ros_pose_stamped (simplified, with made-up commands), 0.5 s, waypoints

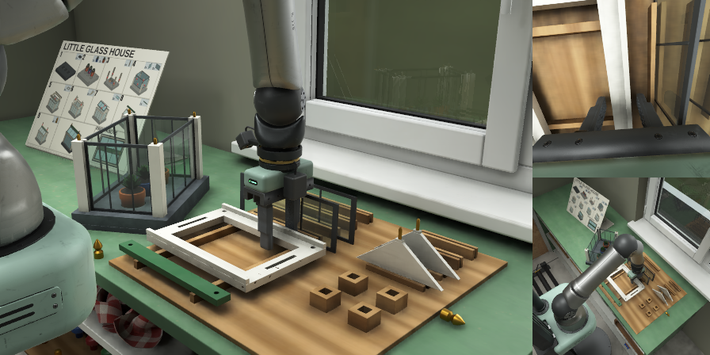R 511 42 810, 0 0 -100, 100 0 0, 46. Camera -117 -582 1209, 66 68 -32, 72 -69 0
pose: {position: {x: 0.5113, y: 0.0418, z: 0.8096}, orientation: {x: -0.706, y: -0.708, z: 0.000, w: 0.001}}
gripper: {position: 0.0464}

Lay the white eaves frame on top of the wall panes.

pose: {position: {x: 0.5115, y: 0.0415, z: 0.8099}, orientation: {x: -0.706, y: -0.708, z: 0.000, w: 0.000}}
gripper: {position: 0.0004}
